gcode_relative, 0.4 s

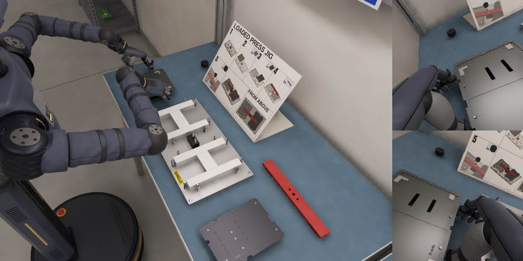R 513 134 36, 3 25 -97, 99 -13 0, 67, tips 13 6 125, 20 88 125, 4 88 125, -12 89 122, -27 87 110. L 523 316 36, 0 -25 -97, -100 -2 0, 67, tips 13 -6 125, 20 -88 126, 4 -88 125, -12 -89 122, -27 -88 109. Base. Camera 239 -804 897, 29 60 -75, 89 -46 -1

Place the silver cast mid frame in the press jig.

T1 G91 G1 X2.0 Y-17.4 Z38.1 A0.0 B0.0 C0.0 S68.0
T1 M100 (thumb) 1.3 -0.8 -0.2
T2 G91 G1 X2.0 Y-17.4 Z38.2 A-0.2 B0.2 C-0.1 S67.6
